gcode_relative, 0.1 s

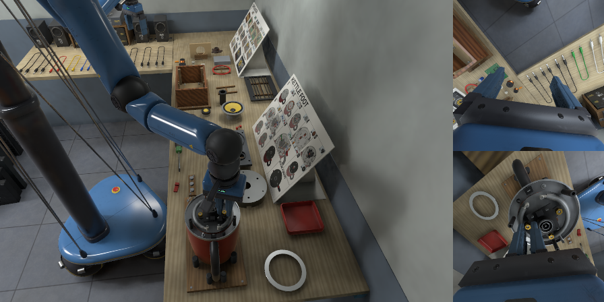R 127 -732 216, 0 0 -100, -54 84 0, 13. L 520 309 270, 0 0 -100, -16 99 0, 94. Base. Camera -160 -1034 841, 49 51 -70, 72 -70 0

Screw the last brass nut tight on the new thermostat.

T1 G91 G1 X0.0 Y0.0 Z0.0 A0.0 B0.0 C0.0 S0.2
